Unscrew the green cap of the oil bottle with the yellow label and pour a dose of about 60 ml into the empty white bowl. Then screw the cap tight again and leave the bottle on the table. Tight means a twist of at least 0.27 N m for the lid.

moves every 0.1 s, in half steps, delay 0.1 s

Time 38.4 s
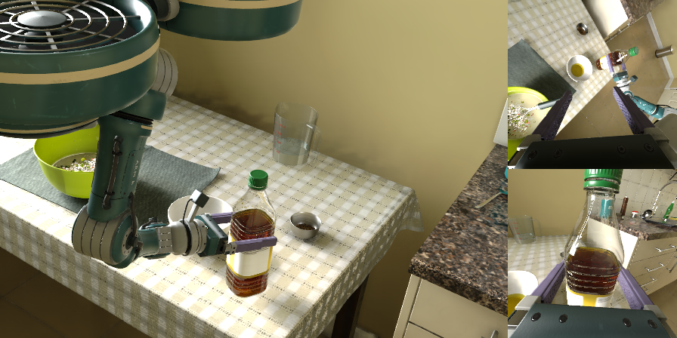C531 R524694516585517550551500414080e460649444 L460641562548582468534450421080e377604578

R498494499
R498488499
R500480500
R502474501
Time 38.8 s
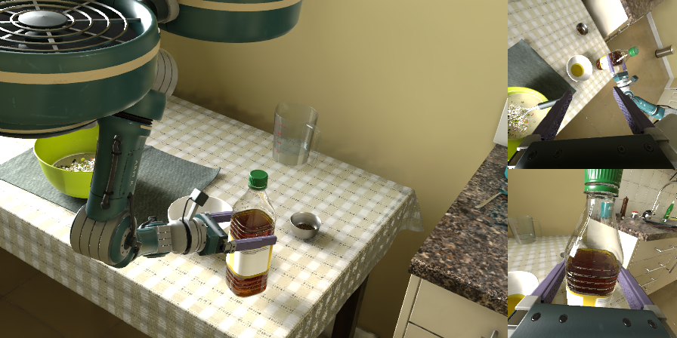C531 R524692516585517550551500414080e458649443 L460641562548582468534450421080e377604578

R500468500
R498464499
R494454495
R483446490e460478482
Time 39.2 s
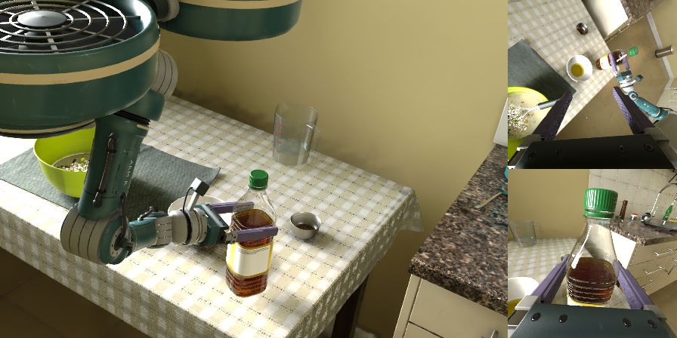C531 R524686515585517550551500414080e454646440 L460641562548582468534450421080e377604578

R460450476e454466471
R438462463
R424470455
R420472453
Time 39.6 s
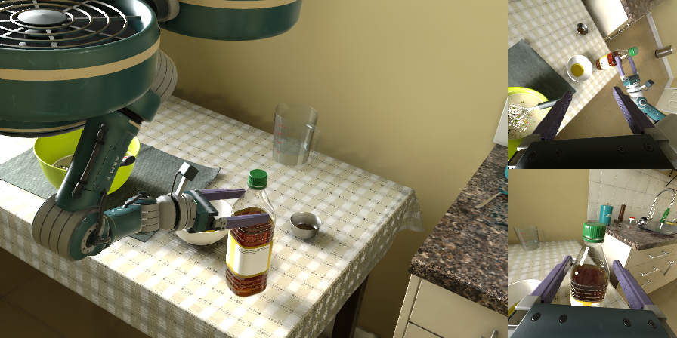C531 R515677510585518550551500414080e446638433 L460641562548582468534449421080e377604578

R419474455
R419476455
R435480464
R451484472
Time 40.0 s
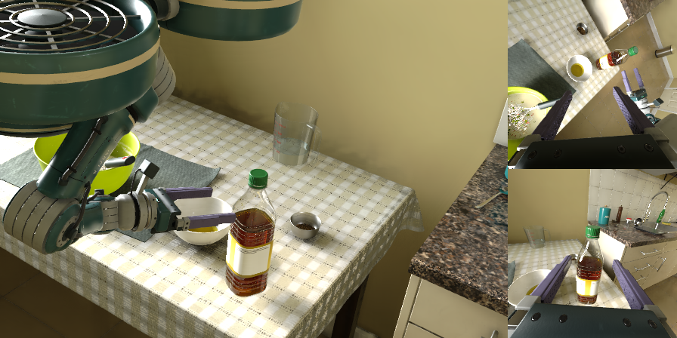C531 R499672500585518550551500414080e442628424 L460641562548582468534449421080e377604578

R473492486
hold
hold
hold
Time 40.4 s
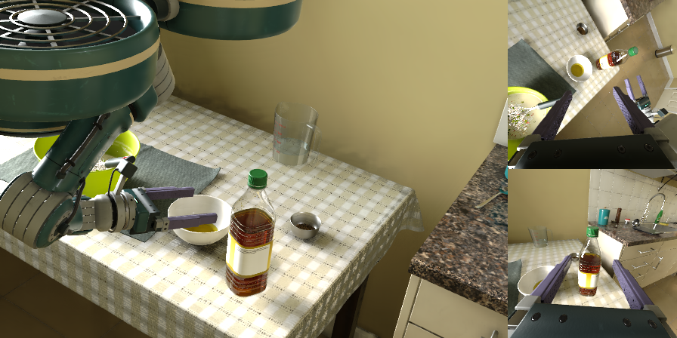C531 R494670498585517550551500414080e441626423 L460641562548582468534450421080e377604578

hold
hold
hold
hold
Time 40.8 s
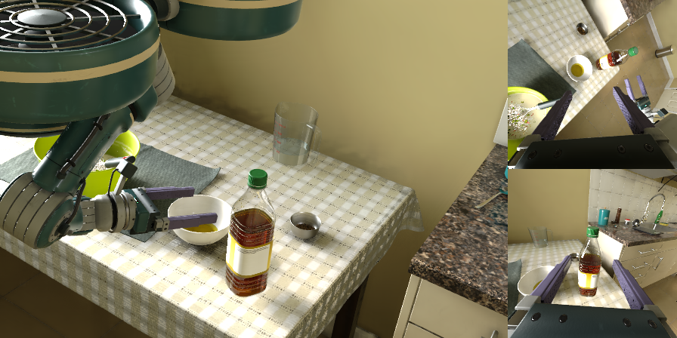C531 R494670498585517550551500414080e441626423 L460641562548582469534450421080e377604578

hold
hold
hold
hold
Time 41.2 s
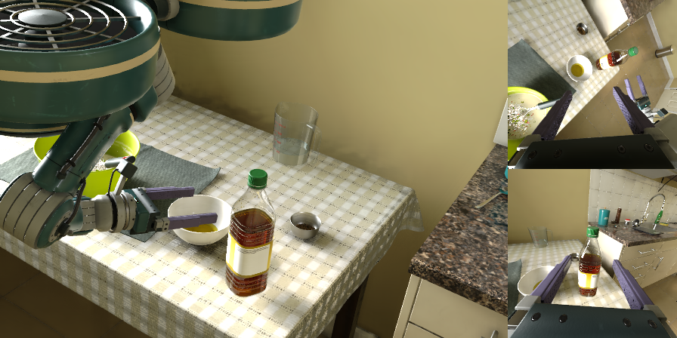C531 R494670498585517550551500414080e441626423 L460641562548582468534450421080e377604578

hold
hold
hold
hold
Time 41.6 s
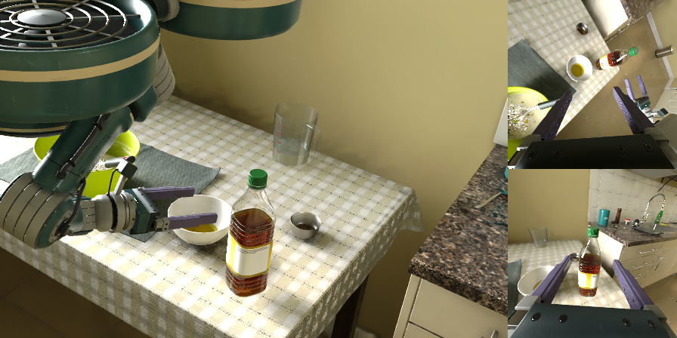C531 R494670498585517550551500414080e441626423 L460641562548582468534450421080e377604578

hold
hold
hold
hold
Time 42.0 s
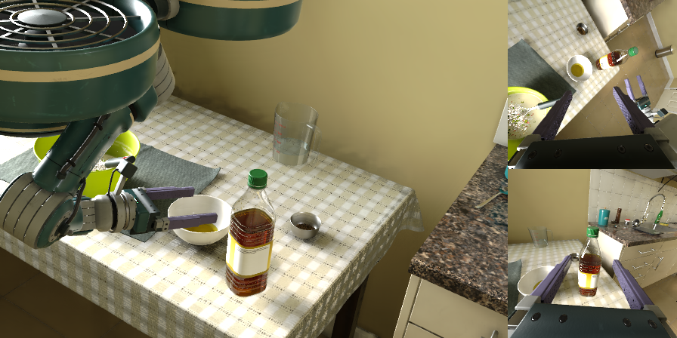C531 R494670498585517550551500414080e441626423 L460641562548582468534450421080e377604578

hold
hold
hold
hold
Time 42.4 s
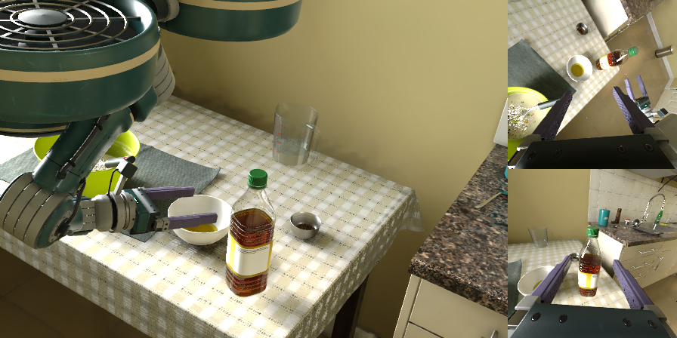C531 R494670498585517550551500414080e441626423 L460641562548582468534450421080e377604578

done
